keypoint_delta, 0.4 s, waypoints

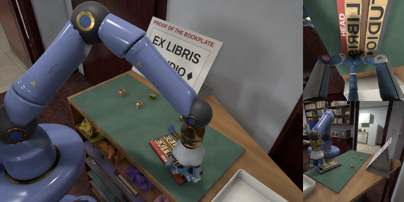R 124 610 408, 0 100 0, 100 0 1, 0, tips 0 -8 129, 6 3 129, -6 3 130. Base. Camera 642, 2 62 78, 100 -4 0

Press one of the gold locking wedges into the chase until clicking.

R499489503500500499500500499t500501500i496498498m505498497 B500501500
